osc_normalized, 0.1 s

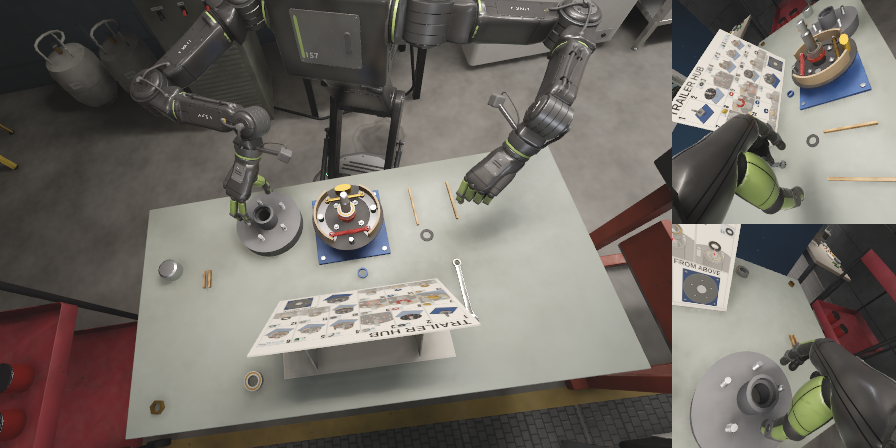R 459 -112 988, 1 1 -100, 95 -30 0, 75, tips 15 2 124, 24 92 126, 6 93 125, -10 41 66, -21 39 59. L 318 406 1014, 1 0 -100, -77 64 0, 35, tips 15 -12 124, 15 -81 125, 6 -43 74, -10 -41 66, -21 -39 60. Base. Camera 763 288 1761, -35 -21 -91, -29 95 -11

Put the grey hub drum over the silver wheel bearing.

[0.000, 0.000, -0.032, 0.000, 0.000, 0.000, -0.34, 0.000, 0.047, 0.000, -0.003, -0.013, 0.000, 0.000, -0.013, -0.003, 0.000, 0.000, -0.008, 0.000, 0.000, 0.000, 0.000, 0.000, 0.000, 0.000, 0.000, 0.000, 0.26, 0.000, 0.000, 0.000, 0.000, 0.000, 0.000, 0.000, 0.000, 0.000, 0.000, 0.000, 0.000, 0.000, 0.000, 0.000, 0.000, 0.000, 0.000]
